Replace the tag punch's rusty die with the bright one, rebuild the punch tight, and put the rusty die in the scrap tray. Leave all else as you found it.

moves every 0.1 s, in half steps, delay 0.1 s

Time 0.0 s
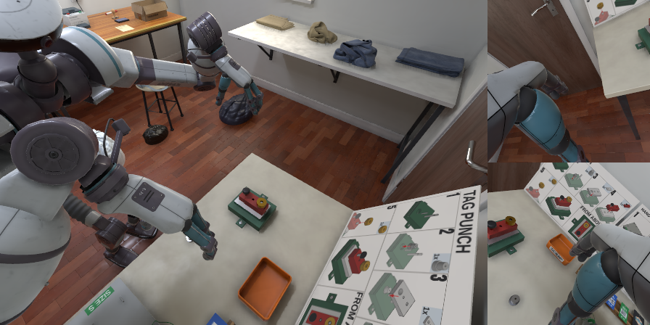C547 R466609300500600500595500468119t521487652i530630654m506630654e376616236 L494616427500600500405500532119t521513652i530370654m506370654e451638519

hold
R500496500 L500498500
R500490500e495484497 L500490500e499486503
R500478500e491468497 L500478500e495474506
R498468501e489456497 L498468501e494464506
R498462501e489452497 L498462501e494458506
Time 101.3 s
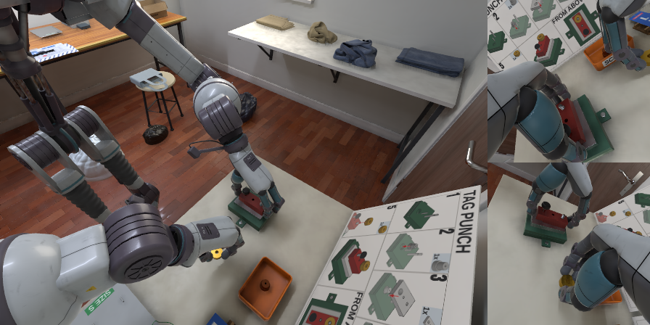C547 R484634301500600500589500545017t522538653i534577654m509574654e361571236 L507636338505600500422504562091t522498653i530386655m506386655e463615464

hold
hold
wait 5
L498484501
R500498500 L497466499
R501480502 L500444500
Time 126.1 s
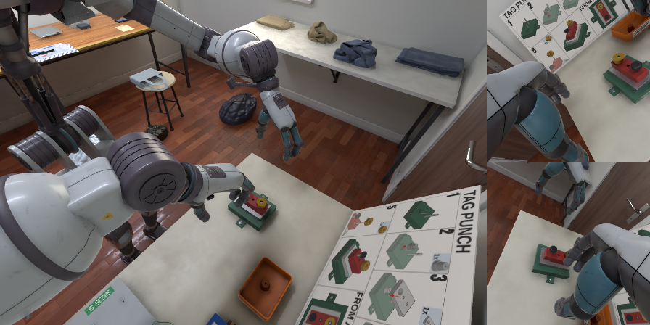C547 R484613318501600500584499554062t521517653i534599655m509599654e374565236 L524620381500600500433500574100t522502653i530382655m506382655e464594503

R434498460499516503500
R455498472499512503500
R476502487
hold
hold
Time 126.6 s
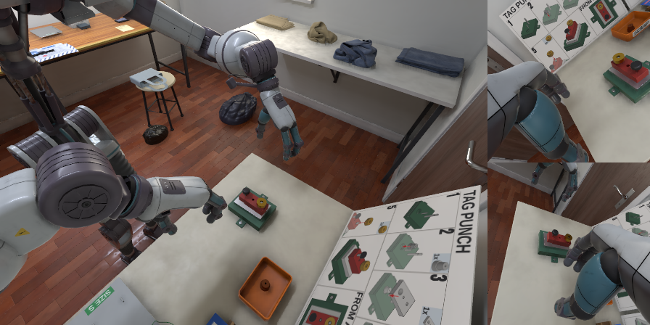C547 R471612310500600500590500544062t521517653i534599655m509599654e355561231 L524620381500600500433500574100t522502653i530382655m506382655e464594503

hold
hold
hold
hold
hold
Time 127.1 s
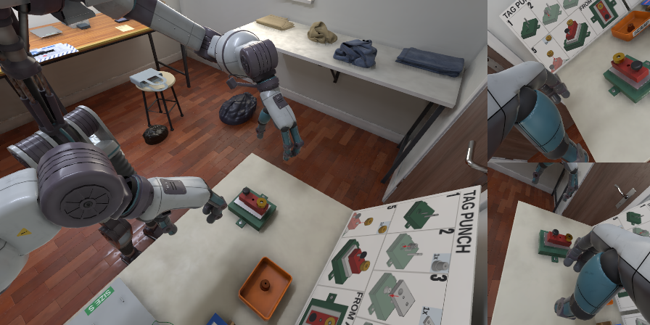C547 R471612310500600500590500544062t521517653i534599655m509599654e355561231 L524620381500600501433500574100t522502653i530382655m506382655e464594503

hold
hold
hold
hold
hold
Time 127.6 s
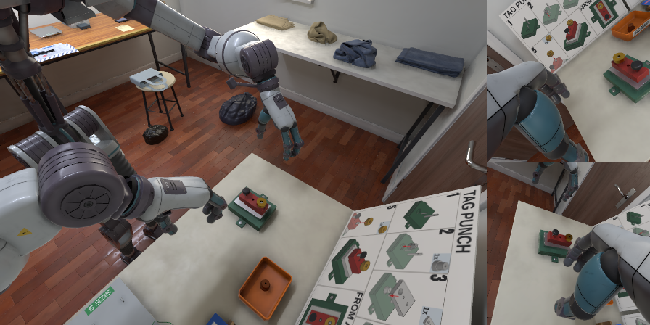C547 R471612310500600500590500544062t521517653i534599655m509599654e355561231 L524620381500600501433500574100t522502653i530382655m506382655e464594503

done
